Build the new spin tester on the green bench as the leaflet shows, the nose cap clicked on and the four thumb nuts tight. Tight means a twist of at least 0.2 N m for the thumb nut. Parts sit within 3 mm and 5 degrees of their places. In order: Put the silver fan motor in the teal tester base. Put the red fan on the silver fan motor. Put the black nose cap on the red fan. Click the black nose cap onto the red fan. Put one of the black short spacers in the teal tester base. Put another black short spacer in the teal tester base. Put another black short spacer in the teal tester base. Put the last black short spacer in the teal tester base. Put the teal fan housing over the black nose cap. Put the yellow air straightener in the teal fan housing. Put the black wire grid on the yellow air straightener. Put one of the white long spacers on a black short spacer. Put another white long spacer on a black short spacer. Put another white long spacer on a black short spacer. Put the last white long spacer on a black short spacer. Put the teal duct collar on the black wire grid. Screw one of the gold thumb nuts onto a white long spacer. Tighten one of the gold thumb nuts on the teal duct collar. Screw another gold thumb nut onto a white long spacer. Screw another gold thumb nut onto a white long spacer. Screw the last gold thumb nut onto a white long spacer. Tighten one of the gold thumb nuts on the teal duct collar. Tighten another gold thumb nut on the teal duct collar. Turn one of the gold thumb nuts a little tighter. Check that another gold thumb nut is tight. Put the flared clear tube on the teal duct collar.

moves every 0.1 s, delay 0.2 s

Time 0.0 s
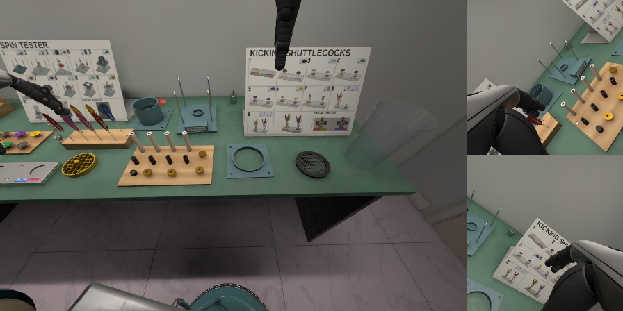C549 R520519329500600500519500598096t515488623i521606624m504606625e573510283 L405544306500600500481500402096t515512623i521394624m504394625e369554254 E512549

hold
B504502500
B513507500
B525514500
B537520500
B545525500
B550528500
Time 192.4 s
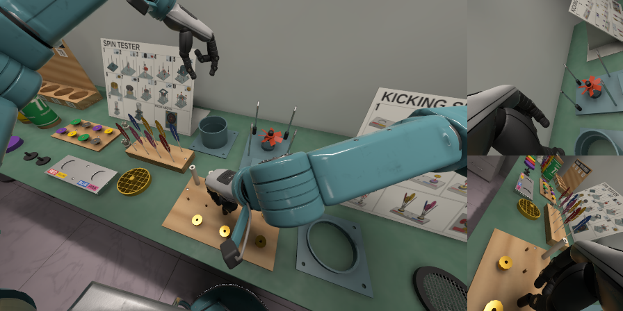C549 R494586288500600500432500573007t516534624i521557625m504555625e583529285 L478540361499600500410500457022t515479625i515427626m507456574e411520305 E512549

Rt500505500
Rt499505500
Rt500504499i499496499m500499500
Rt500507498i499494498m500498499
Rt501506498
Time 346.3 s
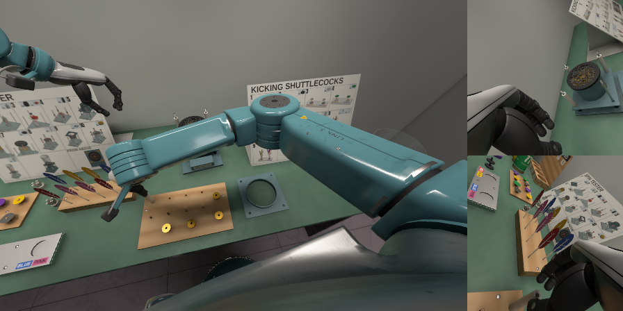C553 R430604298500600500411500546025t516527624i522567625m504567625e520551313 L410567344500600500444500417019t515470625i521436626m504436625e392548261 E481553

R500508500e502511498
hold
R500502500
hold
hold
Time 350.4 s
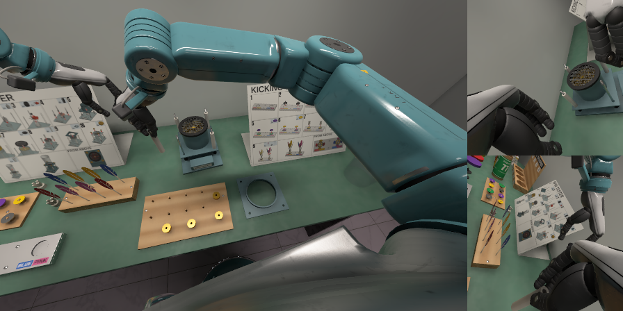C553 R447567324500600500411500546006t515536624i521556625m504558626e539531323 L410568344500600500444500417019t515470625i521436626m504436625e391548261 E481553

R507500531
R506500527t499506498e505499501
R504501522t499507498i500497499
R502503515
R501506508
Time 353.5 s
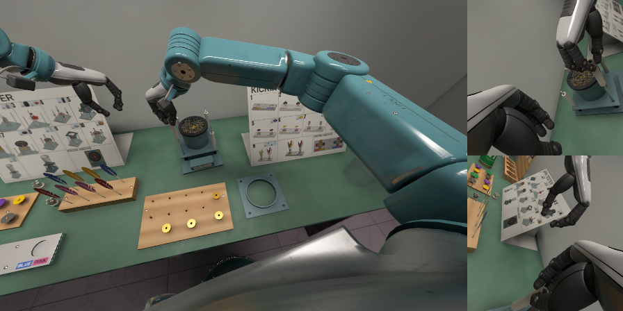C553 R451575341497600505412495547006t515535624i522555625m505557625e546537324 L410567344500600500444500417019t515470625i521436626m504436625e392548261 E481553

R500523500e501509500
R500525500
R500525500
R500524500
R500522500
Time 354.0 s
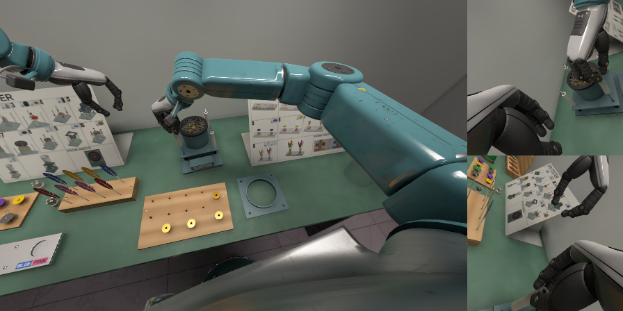C553 R451586341497600505412495547006t515535624i522555625m505557625e547542324 L410567344500600500444500417019t515470625i521436626m504436625e392548261 E481553

R500519500
R500514500
R500509500
R500505500
hold
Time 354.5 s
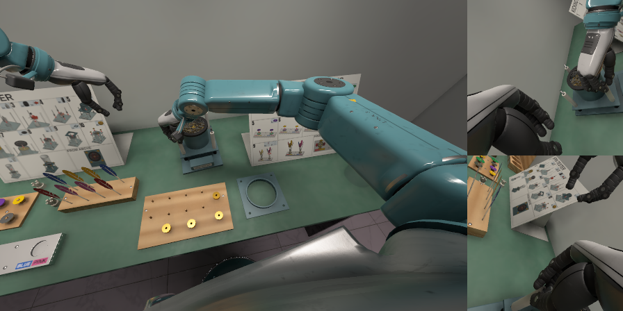C553 R451596341497600505412495547006t516535624i522555625m505557625e547548323 L410567344500600500444500417019t515470625i521436626m504436625e392548261 E481553

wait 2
Rt500504499i500499500m500497499
Rt500499500i500499500m500499500
Ri500501500m500501500
Rt500498500i500502500m500502500
Rt500498500i500503500m500502500
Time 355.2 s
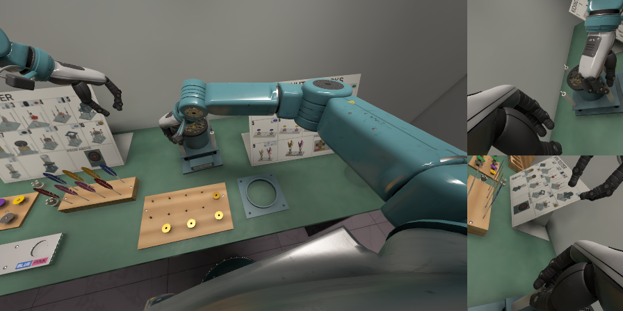C553 R451598341497600505412495547007t516534624i522555625m504558626e547548323 L410567344500600500444500417019t515470625i521436626m504436625e392548261 E481553

Rt500497500i500503500m500503500
Rt500493500i500509500m500508499
Rt500495500m500507499
Rm500504500
hold
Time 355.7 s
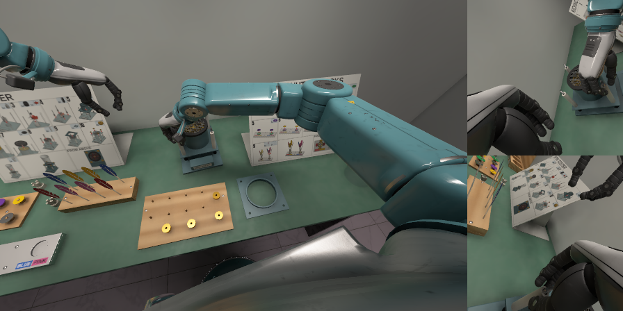C553 R451598341497600505412495547020t515529624i522562625m504564625e547548323 L410567344500600500444500417019t515470625i521436626m504436625e392548261 E481553

hold
Ri499501500
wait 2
R500494500
R500487500
R500481500
R500479500
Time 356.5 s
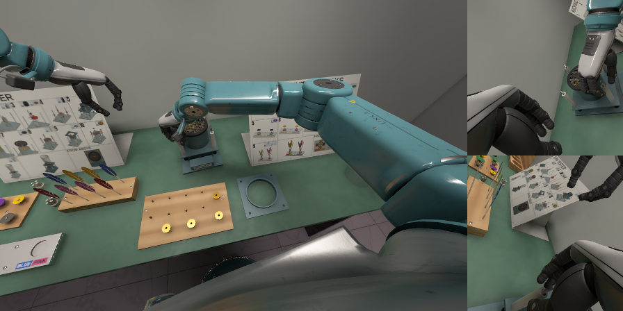C553 R451596341497600505412495547025t515527624i521567625m504567626e547548323 L410567344500600500444500417019t515470625i521436626m504436625e392548261 E481553

R500482500e500487502
R500488500
R500494501
hold
hold
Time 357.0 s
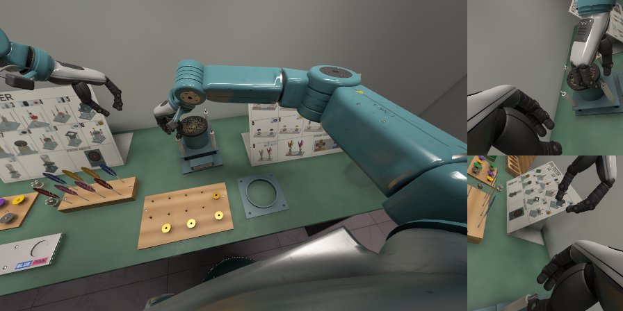C553 R451588341497600505412495547025t515527624i521567625m504567626e547543324 L410567344500600500444500417019t515470625i521436626m504436625e392548261 E481553

R500492499t500497500i500502500m500503500
R503486498500499500500t500492500i500508500m500508500
R513488495501497500500t500486500i500513500m500513500
R525495490501495499500t500483500i500516500m500516500
R537500486500492499500t500482500i500517500m500517500
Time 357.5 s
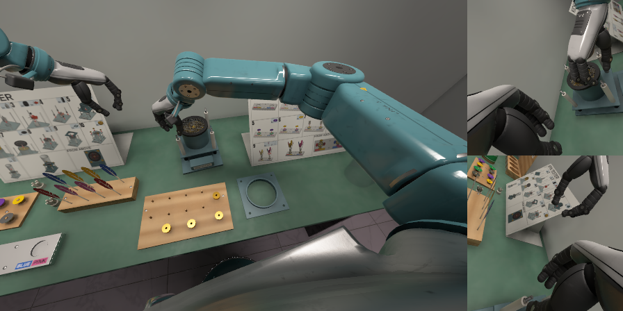C553 R452584341497600505411495546035t515522624i521572625m504572626e547541324 L410567344500600500444500417019t515470625i521436626m504436625e392548261 E481553

R545503482500490499500t500482500i500517500m500517500
R549506481500489499500t500484500i500514501m500517500
R550507480500489499500t500483497i500517497m500517498e552500492
R549509479500489499500t500483494i500517494m500517495
R548511479500490499500t500484492i500516491m500516492
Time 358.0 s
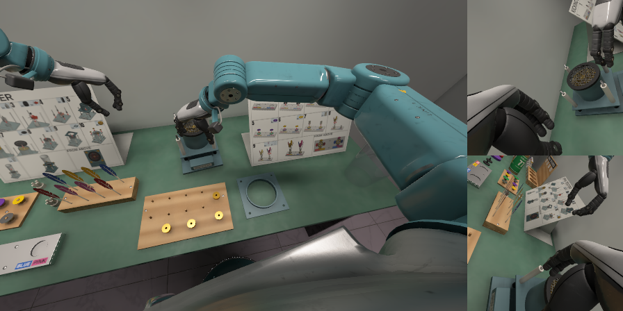C553 R473584333497600506405495531091t515494625i521599626m504600626e568542324 L410567344500600500444500417019t515470625i521436626m504436625e391548261 E481553

R544514480500491498500t499489494i500510494
R540516480500491498500t500495496m500505497
R537519481499492499500t500498499
R536520481499493499500
R535522481500494499500
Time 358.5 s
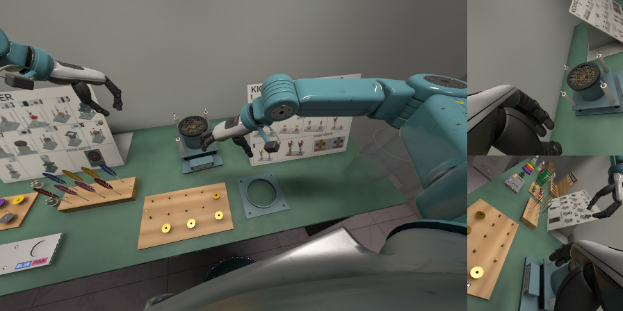C553 R497591322498600507401497514096t515476616i521617617m504618618e592543316 L410567344500600500444500417019t515470625i521436626m504436625e392548261 E481553

R534524481500494499500
R533525481500494499500
R533524481500494499500
R530523483500494499500
R525521486500495499500
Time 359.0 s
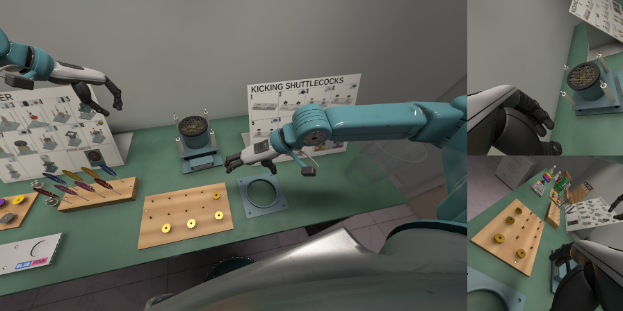C553 R515603313498600507400498503096t515475617i521617617m504618618e609545304 L410567344500600500444500417019t515470625i521436626m504436625e391548261 E481553

R517520491500497500500
R509520495500498500500
R503518498
R500515499
R500509500
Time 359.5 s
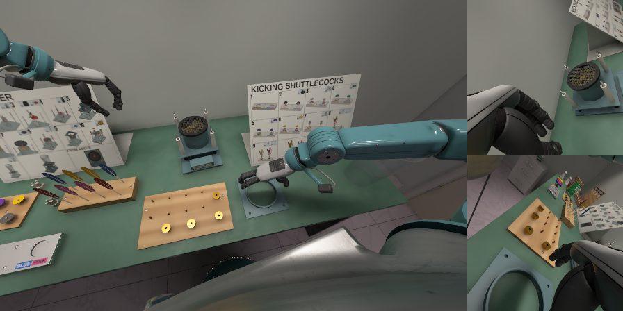C553 R525614307498600508400498496096t515475616i521617617m504618618e617546295 L410567344500600500444500417019t515470625i521436626m504436625e391548261 E481553

hold
hold
R500505500t500502501i500498502m500498502
R500511500t500503501i500499501m500499500
R500514500t500507503i500496502m500498501e496503504
R500514500t500501500i500498500m500499500
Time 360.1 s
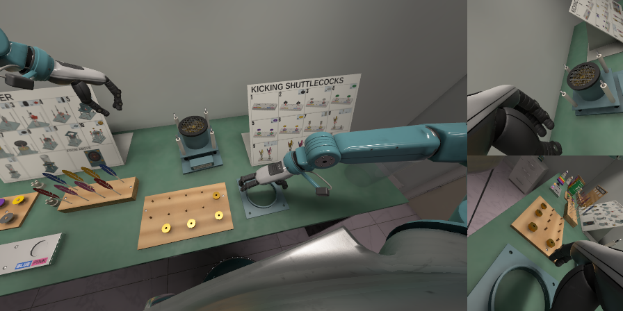C553 R525618307498600508400498496096t515476617i521617618m504618618e617547295 L410567344500600500444500417019t515470625i521436626m504436625e392548261 E481553

R499511500t500502501i500497501m500499501
R500509500t500504502i500496502m500498501
R500506500t500504502
R500505500t500497499i500503499m500501500
R500503500m500501500
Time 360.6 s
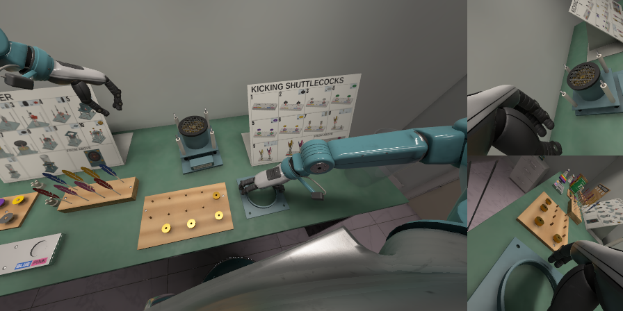C553 R525624307498600507400498496096t515481619i521612620m504615620e615549297 L410567344500600500444500417019t515470625i521436626m504436625e392548261 E481553

hold
hold
R500501500501501499500
hold
R499500499501500499500
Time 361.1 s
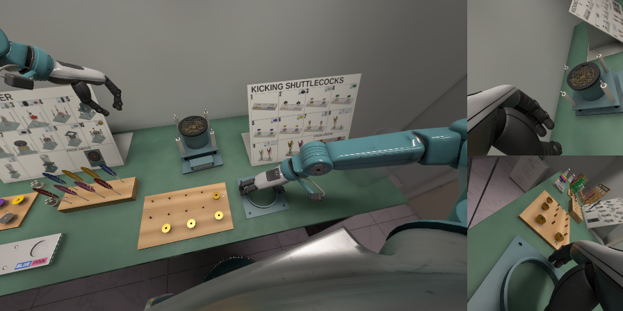C553 R525626307498600507400498496096t515478618i521615619m504616620e615550297 L410567344500600500444500417019t515470625i521436626m504436625e392548261 E481553

hold
R500500500
hold
hold
Rt500507504i500494503m500495503
hold
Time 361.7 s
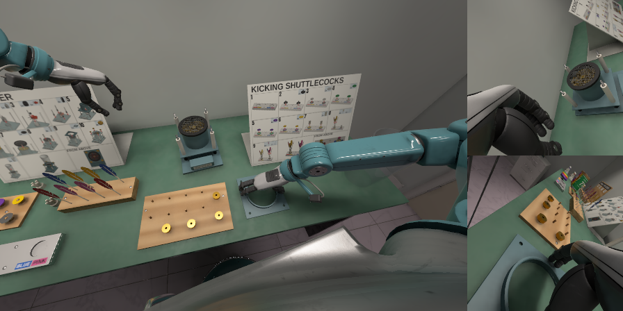C553 R525626307499600509400500496096t515478618i521615619m504616620e615550297 L410567344500600500444500417019t515470625i521436626m504436625e392548261 E481553

Rt500508504i500495503m500495503
Rt500508503i500496503m500495503
Rt500503501i500496502m500495502
Ri500497502m500495502
Ri500499500m500494501
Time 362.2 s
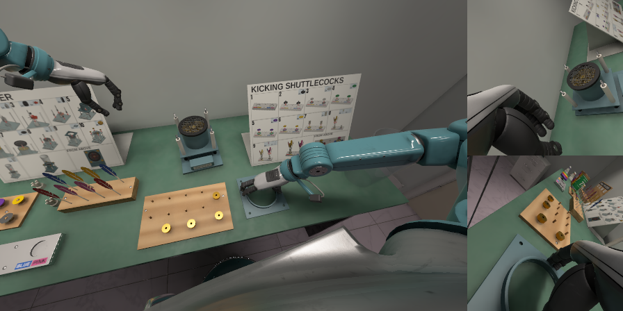C553 R525626307499600509400500496096t515485622i521609622m504610624e615550297 L410567344500600500444500417019t515470625i521436626m504436625e391548261 E481553

hold
Rm500499500
Rt500506502i500496501
Rt500510503i500494503m500497501
hold
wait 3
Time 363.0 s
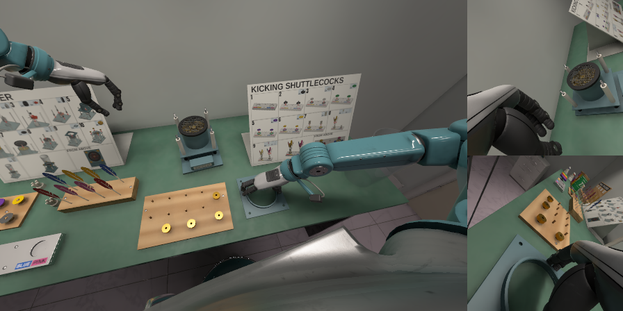C553 R525626307499600509400499496096t515486622i521608623m504608625e615550297 L410567344500600500444500417019t515470625i521436626m504436625e391548261 E481553

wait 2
Rt501507502i500495501m500497500
Rt501505501i500496501m500498500
Rt500504501i500497501
R500502500
Rt500504501
R500503500t500503501i500497501m500499501
hold
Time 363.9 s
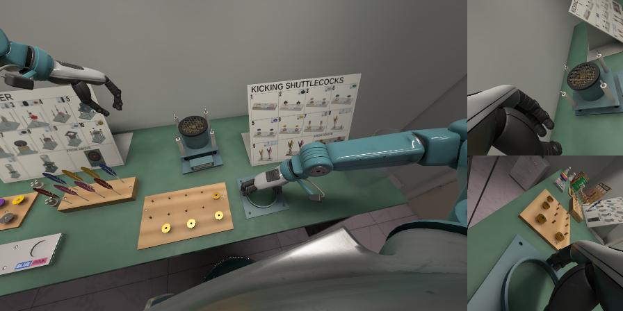C553 R524626307498600509400499496096t515485622i521608623m504608624e615550297 L410567344500600500444500417019t515470625i521436626m504436625e391548261 E481553

R500503500i500498501
hold
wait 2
Rt501508502i500496501m500499500
Rt501510503i500494502m500498501
hold
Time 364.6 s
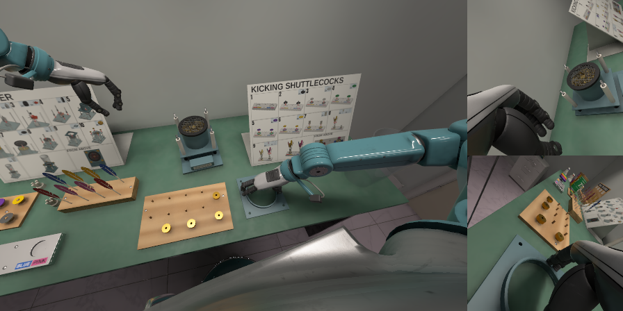C553 R524626307498600509400498496096t515484622i521608623m504607625e615550297 L410567344500600500444500417019t515470625i521436626m504436625e391548261 E481553

R500502500m500497501
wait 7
R500502500
R500501500
hold
R500500500
R500499500
R500498500
R500497500
R500497500
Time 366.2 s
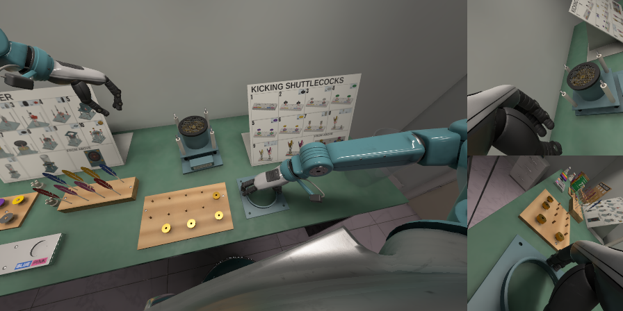C553 R525626307499600509400499496096t515486622i521608623m504607625e615550297 L410567344500600500444500417019t515470625i521436626m504436625e391548261 E481553

R500497501
hold
R500499500
Rt499509503
hold
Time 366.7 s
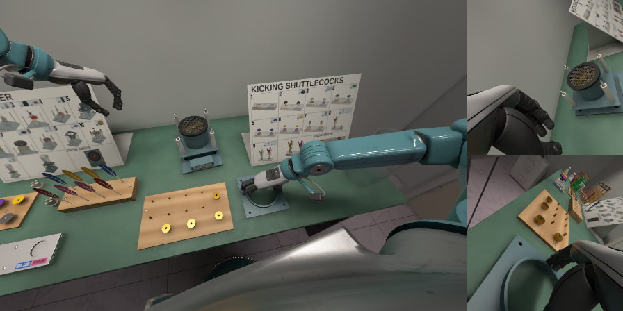C553 R525625307499600509400499496096t515486622i521608623m504607625e615550297 L410567344500600500444500417019t515470625i521436626m504436625e392548261 E481553

hold
hold
Rt500507502m501496501
R500500500
hold
hold
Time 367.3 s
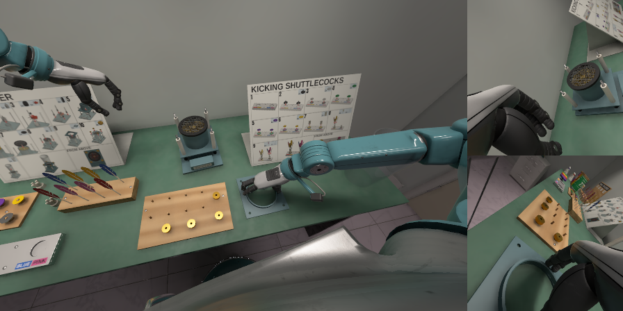C553 R525624307499600509400500496096t515487623i521606624m504607625e615550297 L410567344500600500444500417019t515470625i521436626m504436625e391548261 E481553

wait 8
Rt502505501m499497500
hold
Rt501508502i500494502m499495500
hold
Rt500510503i500493502
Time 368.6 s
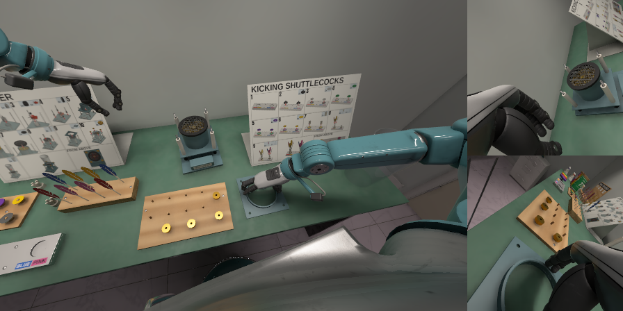C553 R524624307499600509400499496096t515488623i521605624m504605625e615550297 L410567344500600500444500417019t515470625i521436626m504436625e392548261 E481553

Rt500511503i500493502m500496501
hold
hold
Rt499491497i501502499m500505499
hold
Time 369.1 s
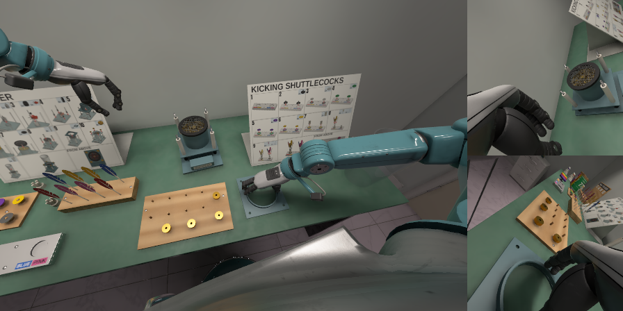C553 R524623307499600509400499496094t514493624i521602625m504601626e615549297 L410567344500600500444500417019t515470625i521436626m504436625e392548261 E481553

Rt499491497i502502499
Rt499493497i502505498m501505499
Rt500499499i501505498m501505499
Rt500502501i500505498m500505499
Ri500505498m500505499
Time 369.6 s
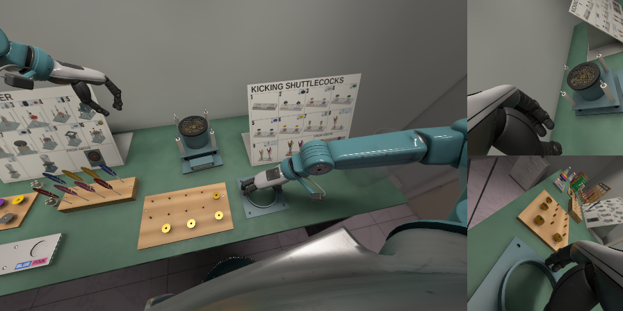C553 R525624307499600509400499496096t513482620i523608623m504608624e615550297 L410567344500600500444500417019t515470625i521436626m504436625e392548261 E481553

Rt500501501i500505498m500504499
Rt500502501i500505498m500503499
Ri500505498m500503500
Ri500504498m500502500
Rm500502500
Rm500502500
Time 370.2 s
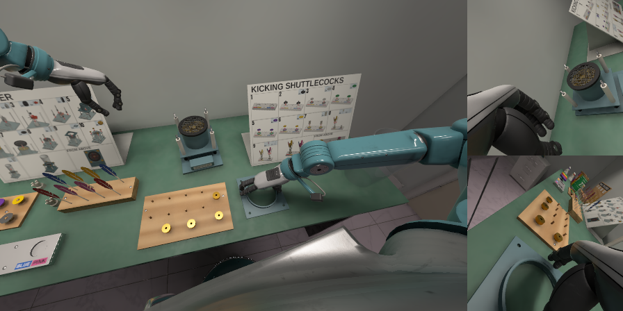C553 R525624307499600509400500496096t513486622i523618619m504616623e615550297 L410567344500600500444500417019t515470625i521436626m504436625e391548261 E481553

Ri500502499m500504499
Rm500504499
Ri500502499m500504499
Rm500503499
Ri500502499m500503499
hold
Ri500502499
Rm500501500
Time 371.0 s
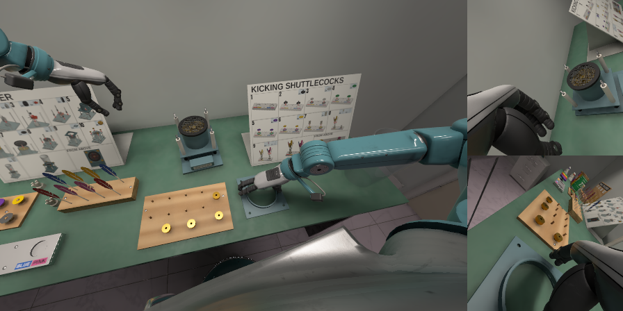C553 R525624307499600509400500496096t513486622i523622616m504624621e615550297 L410567344500600500444500417019t515470625i521436626m504436625e391548261 E481553

Ri500502499m500501500
Rm500501500
Ri501502499m500501500
Rm500502500
Ri500502499
hold
R501500499498500500500i500502499
R503500499497500499500i500502499
R504500499496500499500i500502499
R505501499496500499500
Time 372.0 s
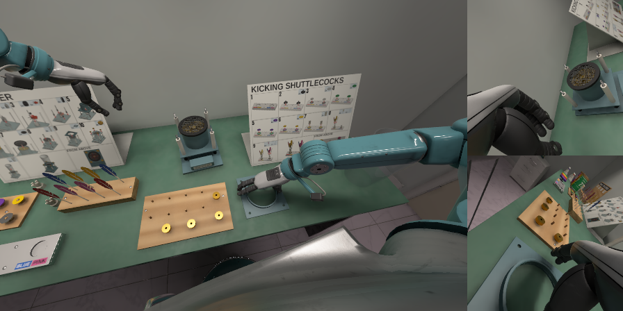C553 R525624307499600507400500496096t513486622i524627613m504627621e615550297 L410567344500600500444500417019t515470625i521436626m504436625e392548261 E481553

R505502499496500499500i500502499
R504502499496500499500
R502503499
R501503500499500499500i500499500
R500502500
